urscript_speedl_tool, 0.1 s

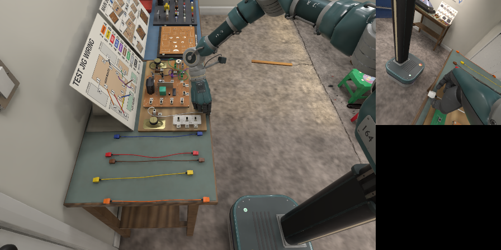R 93 732 592, 17 98 2, 11 0 -99, 15, tips 15 26 125, 15 67 125, 7 44 74, -10 40 66, -21 39 60. Base. Camera 1550, 1 82 57, 100 -1 0

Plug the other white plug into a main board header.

speedl(in_tool([0.004, 0.009, 0.021, -0.19, -0.02, -0.12]), a=5)
rq_move(216)
set_thumb([0.000, 0.000, 0.000])
set_index([0.000, 0.000, 0.000])
set_middle([0.000, 0.000, 0.000])
set_ring([0.000, 0.000, 0.000])
set_little([0.000, 0.000, 0.000])
set_base([0.000, 0.000, 0.00])
